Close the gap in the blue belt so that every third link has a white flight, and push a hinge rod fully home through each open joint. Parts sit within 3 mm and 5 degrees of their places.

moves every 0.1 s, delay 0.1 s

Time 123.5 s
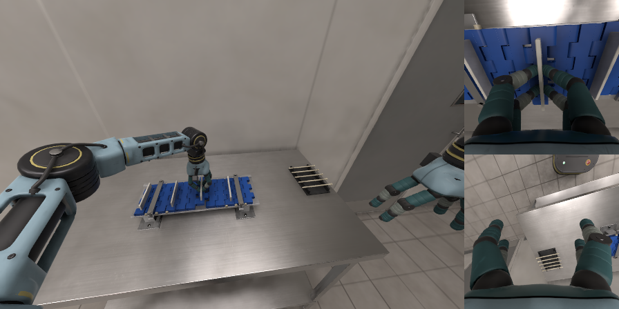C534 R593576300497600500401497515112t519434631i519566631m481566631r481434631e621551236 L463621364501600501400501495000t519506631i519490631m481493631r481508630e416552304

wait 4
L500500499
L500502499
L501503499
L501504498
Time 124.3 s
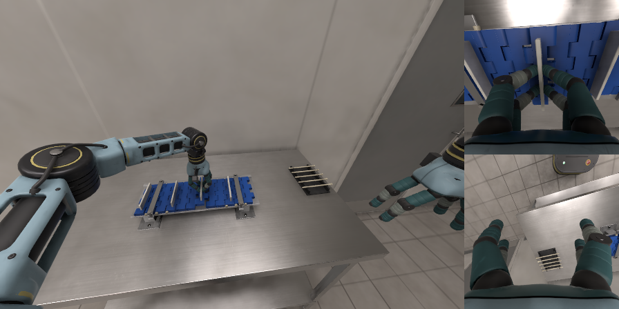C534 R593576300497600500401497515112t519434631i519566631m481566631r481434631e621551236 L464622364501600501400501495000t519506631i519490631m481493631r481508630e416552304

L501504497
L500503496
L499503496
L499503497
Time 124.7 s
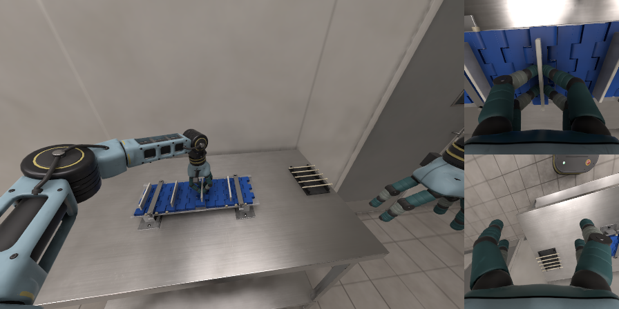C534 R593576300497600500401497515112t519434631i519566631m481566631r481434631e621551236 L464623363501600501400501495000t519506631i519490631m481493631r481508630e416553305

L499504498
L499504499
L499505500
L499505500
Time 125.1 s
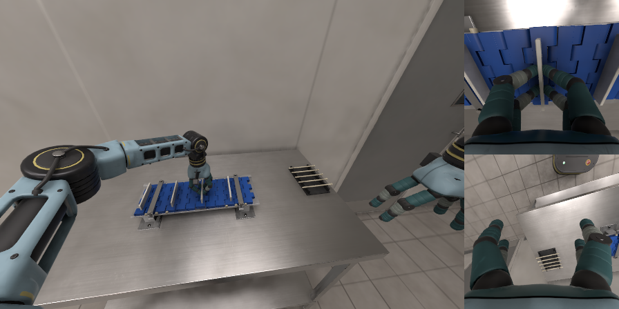C534 R593576300497600500401497515112t519434631i519566631m481566631r481434631e621551236 L464625363501600501400501495000t519506631i519490631m481493631r481508630e416553305

L499504500
L499502500
L499500500501500500500
hold
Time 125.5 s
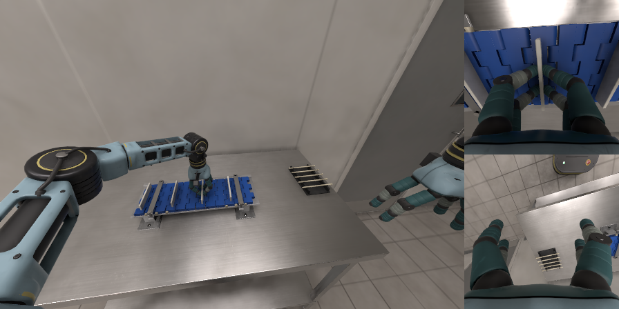C534 R593576300497600500401497515112t519434631i519566631m481566631r481434631e621551236 L464626364501600501400501495000t519506631i519490631m481493631r481508630e416554305

hold
Lt499481490r501471481
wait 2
Lt500490495i500517491m500516492r500484492
Lt501500500i500499500m500501500r500501500
Lt500502500i500498500m500498500r500502500
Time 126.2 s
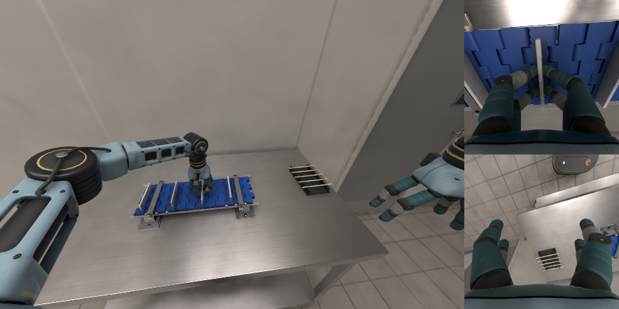C534 R593576301497600500401497515112t519434631i519566631m481566631r481434631e621551236 L464626364501600502400501495000t518506631i519490631m481492631r481509630e416554305

Lt500504500i500496500m500496500r500504500
Lt500512500i500490500m500490500r500510500
Lt500517500i500485500m500485500r500515500
Lt500512500i500492500m500489500r500510500
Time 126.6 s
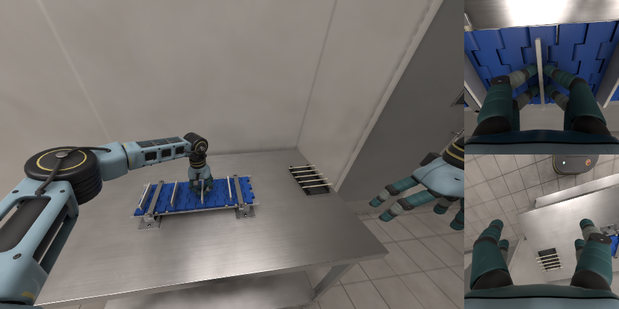C534 R593576301497600500401497515112t519434631i519566631m481566631r481434631e621551236 L464626364501600502400501495010t519512631i519485631m481488631r481514631e416554305

Lt500505500
hold
hold
L499493499
L500481499
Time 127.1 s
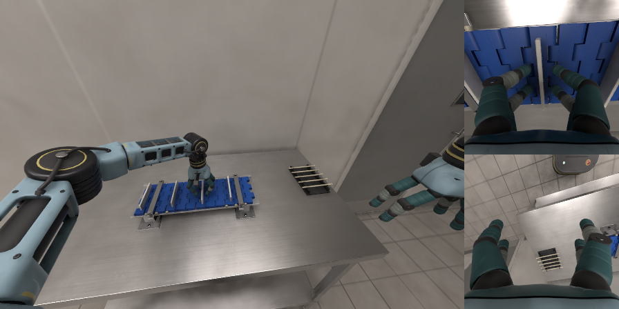C534 R593576300497600500401497515112t519434631i519566631m481566631r481434631e621551236 L464626364501600502400501495030t519523631i519477631m481477631r481523631e416554305

L500475498500507500500
L502478497500518500500e501489499
L503485495500533500500
L504491495499546500500
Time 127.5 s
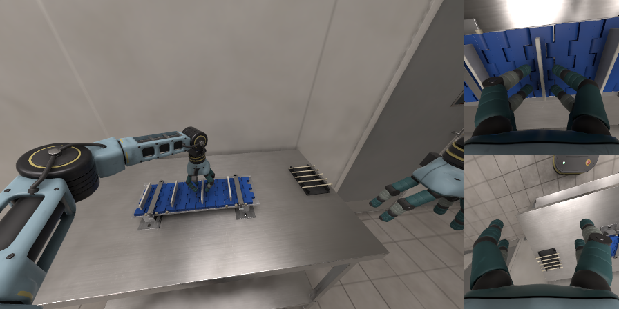C534 R593576300497600500401497515112t519434631i519566631m481566631r481434631e621551236 L464620364501600502400501503030t519523631i519477631m481477631r481524631e415552304

L505496494499555500500
L505498494500559500500
L506499494500560500500
L505499494500561500500
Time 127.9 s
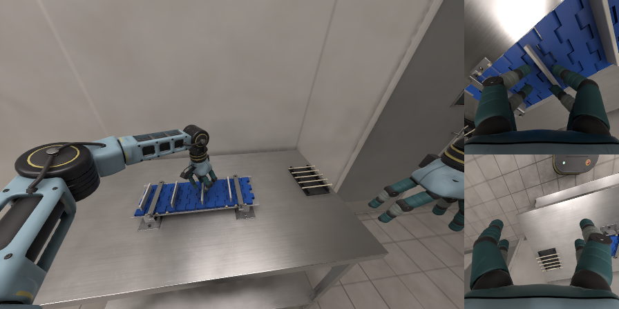C534 R593577301497600500401497515112t519434631i519566631m481566631r481434631e621552236 L466619362502600501413501550030t519523631i519477631m481477631r481524631e415552304

L506498493500561500500
L506499493500561500500
L506499493500561500500
L506499494500561500500
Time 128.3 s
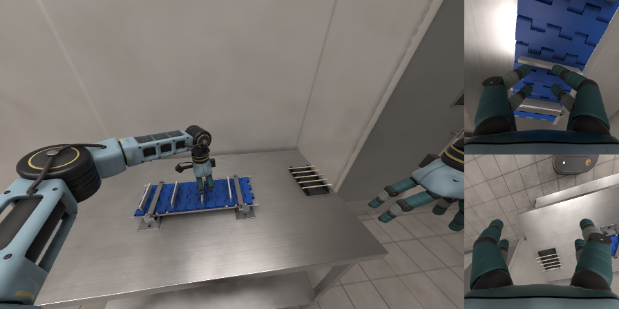C534 R593577300497600500401497515112t519434631i519566631m481566631r481434631e621552236 L469618360502600499475501597030t519523631i519477631m481477631r481524631e415553304

L506499493500561500500e503500501
L506499493500561499500e503500501
L506499493500561499500e503500501
L506499493500561500500
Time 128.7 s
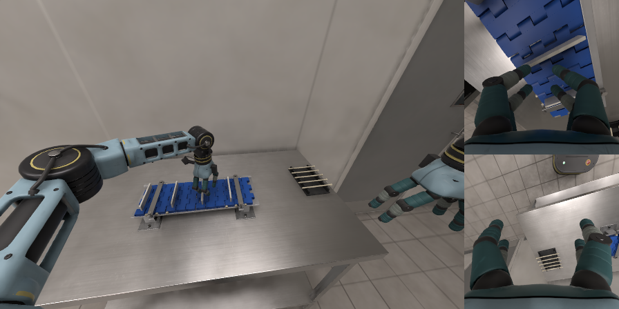C534 R593577300497600500401497515112t519434631i519566631m481566631r481434631e621552236 L471618358501600498545501589030t519523631i519477631m481477631r481524631e416553305

L506499494500561500500
L505499494500561500500
L506499494500561499500
L506499494500561499500
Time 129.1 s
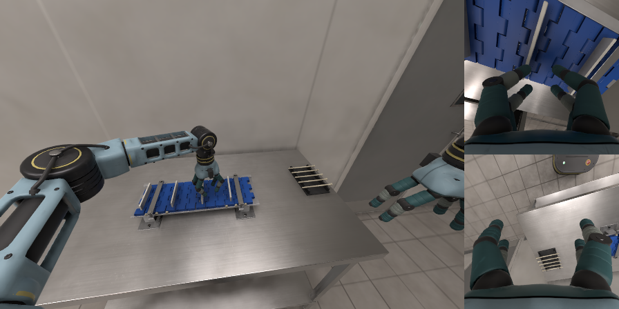C534 R593577301497600500401497515112t519434631i519566631m481566631r481434631e621551236 L473618356499600498592502538030t519523631i519477631m481477631r481524631e416553305

L506499494500560500500
L505499494500560500500
L505499494500561500500
L505499494500561499500e503499501
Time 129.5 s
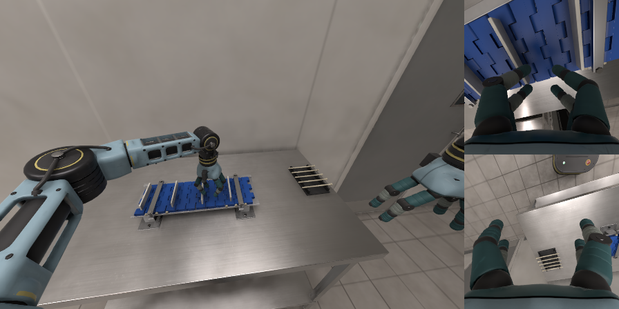C534 R593577301497600500401497515112t519434631i519566631m481566631r481434631e621551236 L475617354498600499595501469030t519523631i519477631m481477631r481524631e417554305

L506498494500561499500
L506498494500560500500
L506499494500553500500
L504499495500542500500
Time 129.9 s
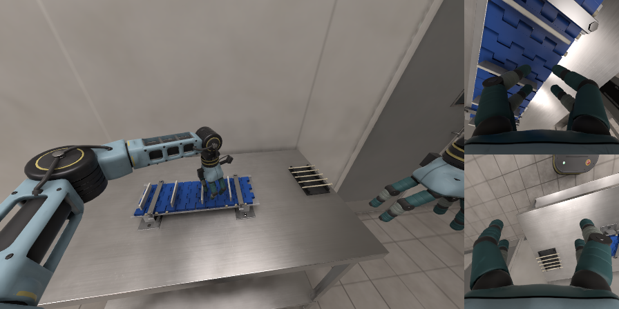C534 R593576300497600500401497515112t519434631i519566631m481566631r481434631e621551236 L476617353498600500559501419030t519523631i519477631m481477631r481524631e417554305

L502499496500529500500
hold
hold
hold
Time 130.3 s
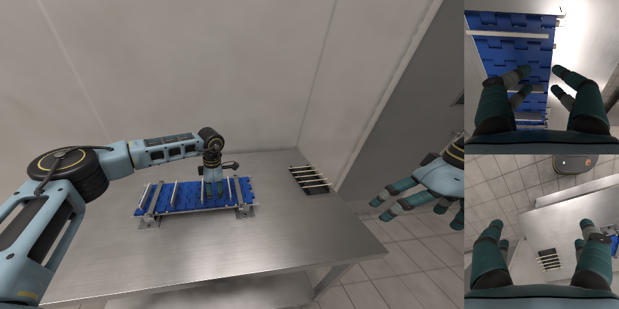C534 R593576301497600500401497515112t519434631i519566631m481566631r481434631e621551236 L478617352498600501515501401030t519523631i519477631m481477631r481524631e418554305

hold
hold
B501496500
B504490500
B507482500
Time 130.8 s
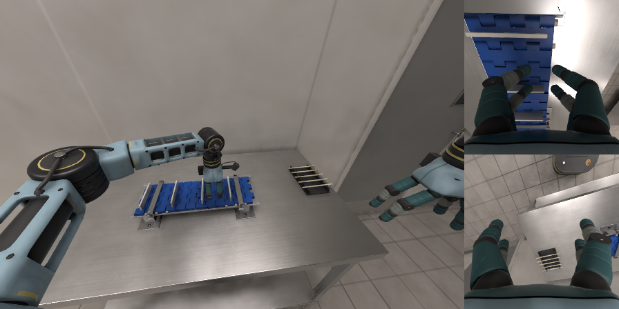C534 R593576301497600500401497515112t519434631i519566631m481566631r481434631e622551236 L478617352498600501513501401030t519523631i519477631m481477631r481524631e418554305

B510475500
B513468501
B516462501
B518456500
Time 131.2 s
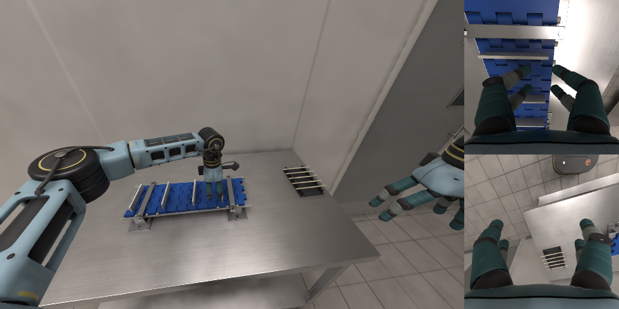C534 R594576301497600500401497515112t519434631i519566631m481566631r481434631e622551236 L478617352498600501513501401030t519523631i519477631m481477631r481524631e419554306

B520451500
B522446501
B524442501
B525439500
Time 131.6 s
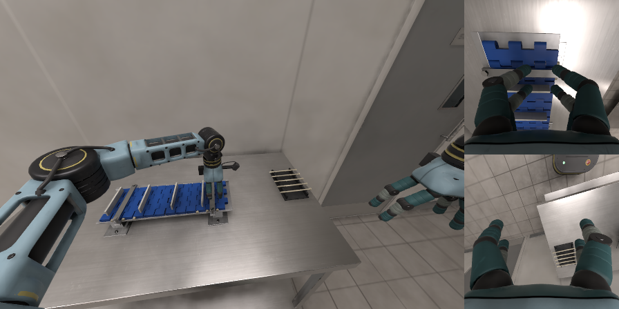C534 R594576301498600500401498515112t519434631i519566631m481566631r481434631e623552237 L479617353498600501513501401030t519523631i519477631m481477631r481524631e420555307

B526437501
B526435501
B526435501
B526435500
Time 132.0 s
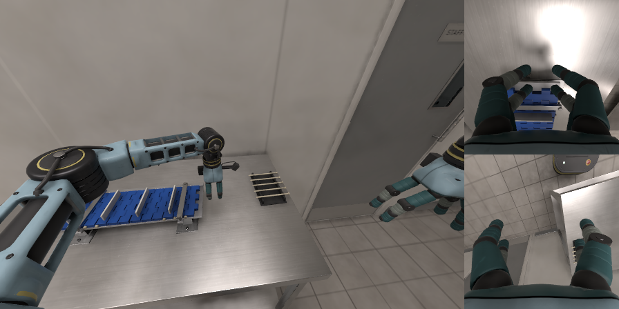C534 R593576300497600500401497515112t519434631i519566631m481566631r481434631e621551235 L478617352498600501513501401030t519523631i519477631m481477631r481524631e418554305

B526437501
B525439501
B524441501
B522444500
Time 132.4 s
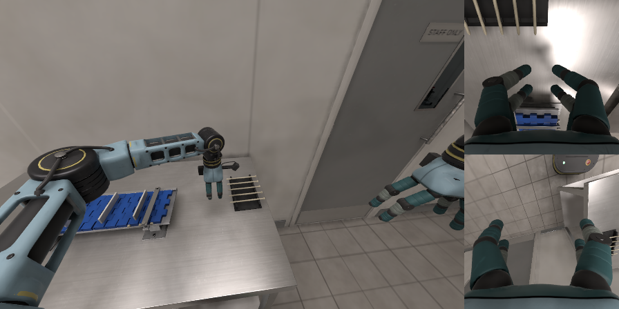C534 R593577301497600500401497515112t519434631i519566631m481566631r481434631e620551236 L478617352497600501513501401030t519523631i519477631m481477631r481524631e417554305

B520450500
B518455500
B516460501
L498498496 B514466501
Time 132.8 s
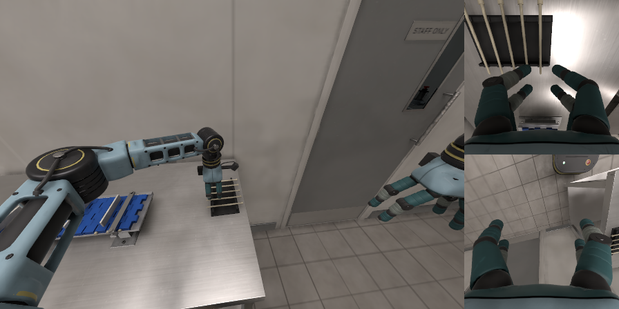C534 R592577300497600500401497515112t519434631i519566631m481566631r481434631e620551235 L477617352498600501513501401030t519523631i519477631m481477631r481524631e416554304

B511474500
B508481500
B505488500
hold
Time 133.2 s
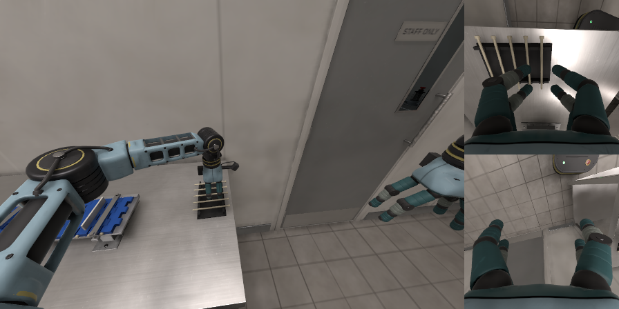C534 R593577300497600500401497515112t519434631i519566631m481566631r481434631e620551236 L477617352497600501513501401030t519523631i519477631m481477631r481524631e416554305

hold
hold
L497510497t500495500i500505500m500506500r500495500 B500500500
L497522497
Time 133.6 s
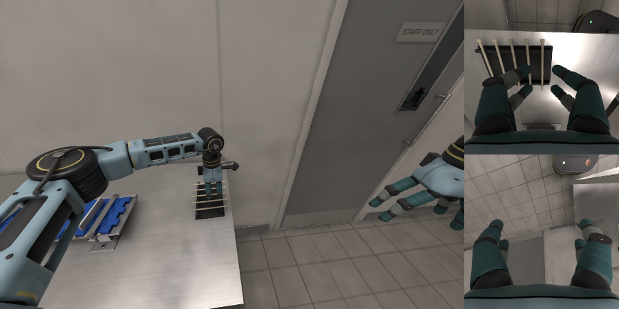C534 R593576300497600500401497515112t519434631i519566631m481566631r481434631e621551236 L478617352498600501513501401030t519523631i519477631m481477631r481524631e418554305

L496533497500500499500t500494500i500505500m500506500
L494535496t500495500i500505500m500505500r500495500
L494532497i500504500r500495500
L495527498t500497499i500505499m500505498r500496499
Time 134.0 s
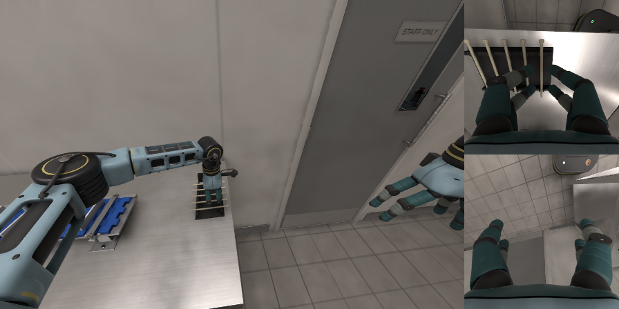C534 R593577301497600500401497515112t519434631i519566631m481566631r481434631e621551236 L477626351498600501513501401018t519517631i519482631m481483631r481518631e416558305

L498517499t500492497i500512496m500513495r500489496
Lt499500500i500501500m500500499r500499500
Lt500502501m500497501
L499500499r500504502
